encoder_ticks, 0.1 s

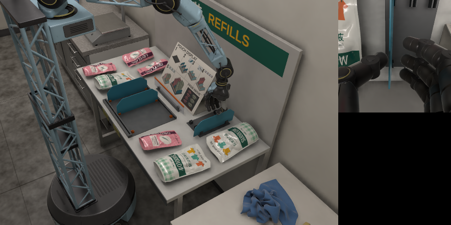R joints 48 84 12 66 -17 34 -116, 644 -490 153, 0 6 -100, 10 99 6, 20, tips 0 -23 176, 30 20 178, 0 20 178, -30 21 178. Torso joints 989. Camera -360 -1431 1301, 44 61 -66, 81 -59 0
2589,3005,2180,2796,1859,2436,723,20,0,-23,176,30,20,178,0,20,178,-30,21,178,989

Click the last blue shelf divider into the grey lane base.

2590,3003,2179,2801,1859,2431,723,20,0,-23,175,30,21,178,0,20,178,-30,21,178,989
